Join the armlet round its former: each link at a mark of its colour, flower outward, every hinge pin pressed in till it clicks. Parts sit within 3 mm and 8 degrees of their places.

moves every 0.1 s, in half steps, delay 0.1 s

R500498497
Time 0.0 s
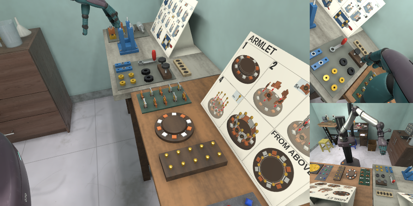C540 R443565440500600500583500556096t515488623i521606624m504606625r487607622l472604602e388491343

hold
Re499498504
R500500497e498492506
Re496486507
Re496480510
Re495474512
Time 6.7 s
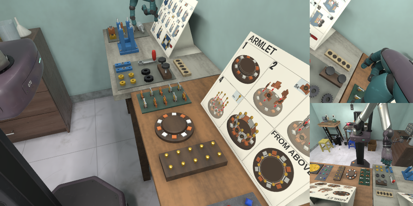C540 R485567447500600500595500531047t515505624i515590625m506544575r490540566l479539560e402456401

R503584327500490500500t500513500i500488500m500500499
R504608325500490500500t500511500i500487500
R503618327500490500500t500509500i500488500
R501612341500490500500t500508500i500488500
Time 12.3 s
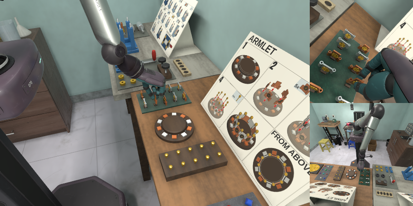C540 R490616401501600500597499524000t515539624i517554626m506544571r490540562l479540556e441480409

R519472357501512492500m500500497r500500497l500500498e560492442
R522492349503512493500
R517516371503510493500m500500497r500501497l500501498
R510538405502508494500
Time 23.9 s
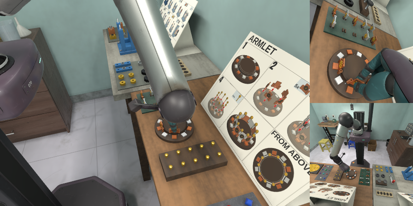C540 R506619363500600506517494598000t515538624i516553626m507545562r490542556l478541551e476494366

hold
hold
hold
R498502495502498501500
R497506492504498500500
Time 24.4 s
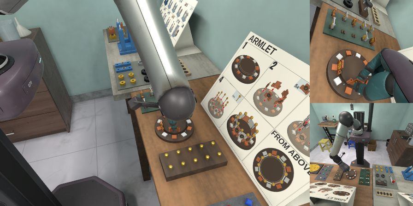C540 R506618363499600506516494598000t515538624i516553626m507545562r490542556l478541551e476493366

R497510492
R498510495
R498510499
R499510502500498500500
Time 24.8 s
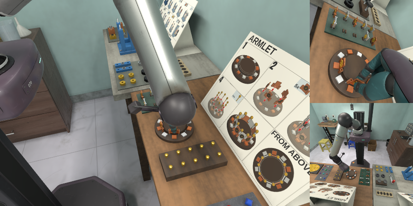C540 R506620362499600508516493598000t515538624i516553626m507545562r490542556l478541551e477495365

R499510504
R499510502
R497508501
R498508499
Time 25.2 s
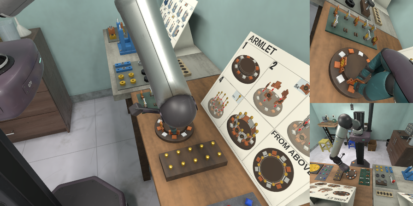C540 R506622363499600507515493599000t515538624i516553626m507545562r490542556l478541551e477497365

R498508499
R498506499
R498504499
hold
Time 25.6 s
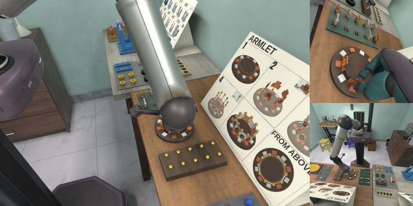C540 R506623363499600507515493599000t515538624i516553626m507545562r490542556l478541551e478498365

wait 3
Rt502506498i501494498
R498498499t500501500i500499500
Rt500498500i500502500
Rt500496500i500504500
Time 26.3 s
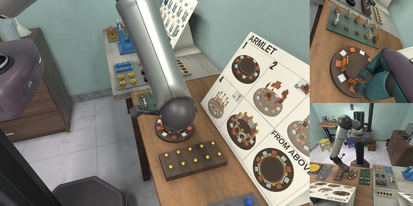C540 R506623363499600507515493599000t515537625i516554626m507545562r490542556l478541551e478498365

Rt500490500i499512499m500499503r500499502l500499501
Rt500490499i498514498m500499506r501497503l501497503
Rt500495500i498513498m500499504r500499506l501498505
Rt501500500i499505500m500499507r500500504
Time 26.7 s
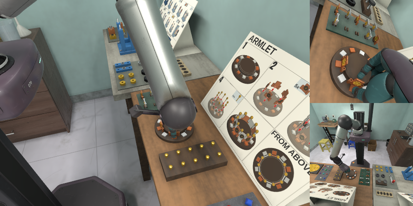C540 R505623363499600507515493599013t515527624i515566625m507544567r490540560l479539554e478498365

Rt500502500i500499501r500499503l500500502
Rm500500505r500500502l500501503
Rr500500502
R498498499r500500502l500500502
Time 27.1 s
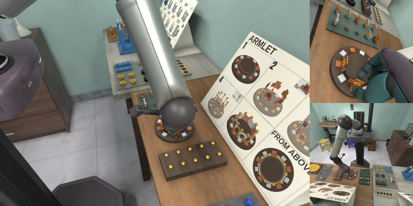C540 R506623363499600507515493599011t515529624i515565626m507543573r490540564l478540558e478498365

R498490499r500500502l500500501
R497478501500502500500m499500501
R500462506500506500500l501500501
R503450519498512499500r500500501
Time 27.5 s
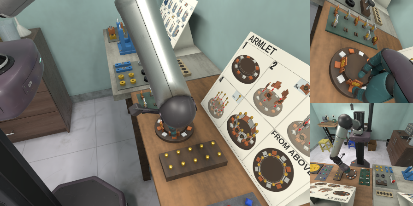C540 R505620363499600507516493598010t515529624i515565626m506543574r490540565l478540559e477495365

R511456548498532499500
R521470582496556499500
R530486618496580500500
R538494642493596501500
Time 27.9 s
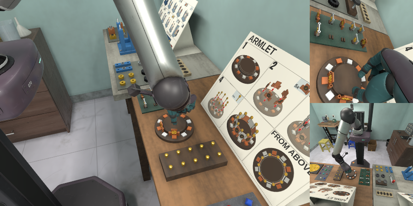C540 R509615374502600506541494591010t515529624i515565626m506543574r490540566l479539560e471487372

R539498656495608502500e433470618
R538502658494610504500e422488641
R532510646494604504500
R526520629496590505500
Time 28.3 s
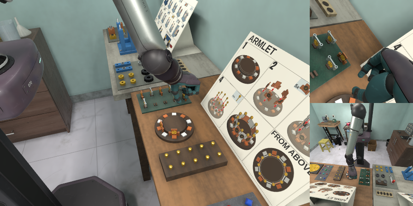C540 R517615399501600501584498553010t515529624i515565626m506543574r490540566l479539560e461484391

R516520595497566503500
R508514559499542502500
R503506529500522500500
R502502512
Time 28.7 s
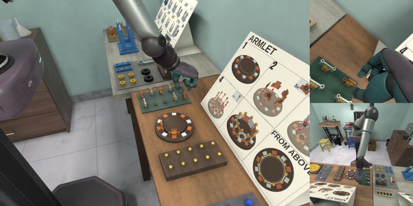C540 R519618411499600500597501526010t515529624i515565626m506543574r490540566l479539560e452488406

hold
hold
hold
R499508497
